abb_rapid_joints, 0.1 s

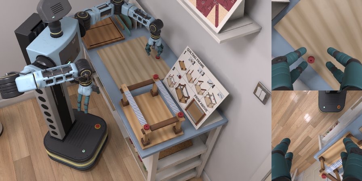R joints -12 125 35 122 129 -87 -45, 360 -250 1138, 0 0 -100, 0 100 0, 112, tips 19 -66 131, 19 66 131, -19 66 131, -19 -66 131. L joints 83 71 -88 90 88 -85 29, 482 413 937, 0 -1 -100, -98 -18 1, 45, tips 19 30 131, 19 -30 131, -19 -30 131, -19 30 131. Torso joints 708. Base. Camera 884 -993 2259, -23 60 -76, 93 37 1
T_ROB_R: MoveAbsJ [-12.0,124.6,34.7,122.1,128.7,-86.9,-44.7], vmax, fine, tool0;
T_ROB_R: g_MoveTo 111.7;
T_ROB_R: Set_thumb [18.6,-65.9,131.2];
T_ROB_R: Set_index [18.6,65.7,131.2];
T_ROB_R: Set_middle [-18.6,65.7,131.2];
T_ROB_R: Set_ring [-18.6,-65.7,131.2];
T_ROB_L: MoveAbsJ [82.9,71.1,-87.7,90.0,88.2,-85.5,29.2], vmax, fine, tool0;
T_ROB_L: g_MoveTo 44.5;
T_ROB_L: Set_thumb [18.8,30.4,131.0];
T_ROB_L: Set_index [18.6,-30.3,131.3];
T_ROB_L: Set_middle [-18.6,-29.5,130.6];
T_ROB_L: Set_ring [-18.6,29.8,130.8];
Set_torso [707.9];
Set_base [0.0,0.0,0.0];

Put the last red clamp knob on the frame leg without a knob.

T_ROB_R: MoveAbsJ [-12.0,124.7,34.7,122.0,128.7,-86.9,-44.7], vmax, fine, tool0;
T_ROB_L: MoveAbsJ [79.2,73.3,-87.9,81.4,88.0,-81.2,39.0], vmax, fine, tool0;
T_ROB_L: g_MoveTo 44.3;
T_ROB_L: Set_thumb [18.6,30.6,131.2];
T_ROB_L: Set_index [18.6,-30.4,130.9];
T_ROB_L: Set_middle [-18.6,-29.8,130.6];
T_ROB_L: Set_ring [-18.6,29.1,130.8];
Set_base [0.2,-0.1,0.0];
